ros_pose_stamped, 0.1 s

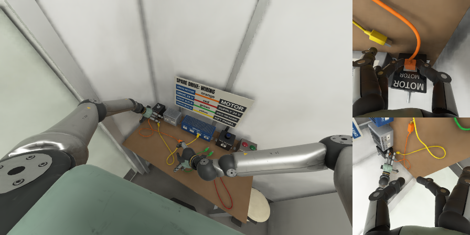R 395 116 204, 42 63 -65, -70 -23 -68, 25, tips 0 -23 144, 23 102 130, 0 19 145, -23 102 130. L 695 445 45, 49 -24 -83, 33 94 -8, 20, tips 0 18 144, 23 -78 145, 0 -20 147, -23 -78 145. Base. Camera 128 29 814, 61 23 -76, 35 -94 0
right_pose: {position: {x: 0.3947, y: 0.1159, z: 0.2043}, orientation: {x: -0.785, y: 0.459, z: -0.024, w: 0.416}}
right_gripper: {position: 0.0245}
right_thumb: {thumb_x: 0.0000, thumb_y: -0.0231, thumb_z: 0.1442}
right_index: {index_x: 0.0230, index_y: 0.1022, index_z: 0.1296}
right_middle: {middle_x: 0.0000, middle_y: 0.0191, middle_z: 0.1454}
right_ring: {ring_x: -0.0230, ring_y: 0.1022, ring_z: 0.1295}
left_pose: {position: {x: 0.6950, y: 0.4453, z: 0.0451}, orientation: {x: 0.147, y: 0.946, z: -0.086, w: 0.275}}
left_gripper: {position: 0.0205}
left_thumb: {thumb_x: 0.0000, thumb_y: 0.0184, thumb_z: 0.1440}
left_index: {index_x: 0.0230, index_y: -0.0781, index_z: 0.1449}
left_middle: {middle_x: 0.0000, middle_y: -0.0198, middle_z: 0.1474}
left_ring: {ring_x: -0.0230, ring_y: -0.0779, ring_z: 0.1453}
base: {forward: 0.0000, left: 0.0000, turn_left: 0.000}

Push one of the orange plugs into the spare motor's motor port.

right_pose: {position: {x: 0.4105, y: 0.1203, z: 0.1962}, orientation: {x: -0.780, y: 0.482, z: -0.006, w: 0.398}}
right_gripper: {position: 0.0146}
right_thumb: {thumb_x: 0.0000, thumb_y: -0.0171, thumb_z: 0.1432}
right_index: {index_x: 0.0230, index_y: 0.0992, index_z: 0.1316}
right_middle: {middle_x: 0.0000, middle_y: 0.0101, middle_z: 0.1434}
right_ring: {ring_x: -0.0230, ring_y: 0.0992, ring_z: 0.1315}
left_pose: {position: {x: 0.6931, y: 0.4441, z: 0.0473}, orientation: {x: 0.148, y: 0.946, z: -0.086, w: 0.274}}
left_thumb: {thumb_x: 0.0000, thumb_y: 0.0194, thumb_z: 0.1430}
left_middle: {middle_x: 0.0000, middle_y: -0.0189, middle_z: 0.1467}
left_ring: {ring_x: -0.0230, ring_y: -0.0776, ring_z: 0.1454}
base: {forward: 0.0001, left: 0.0000, turn_left: -0.001}
